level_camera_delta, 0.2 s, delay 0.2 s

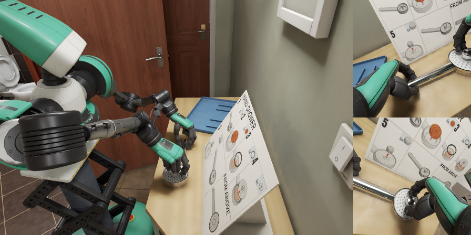R -49 565 559, 0 100 -1, 94 -1 -34, 35, tips 15 22 125, 24 72 125, 6 72 126, -10 40 66, -21 39 60. L -14 593 728, -7 94 -34, -98 0 22, 19, tips 15 -29 125, 24 -63 125, 6 -64 125, -10 -43 56, -22 -42 51. Base. Camera 611, -4 53 85, 100 8 0

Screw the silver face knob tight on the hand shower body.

R499499499500407501500t500500500m500500499r500500500l500500500 L500500500500500500485t502484495i498512496m500504499r500500500l501500500 B500500500
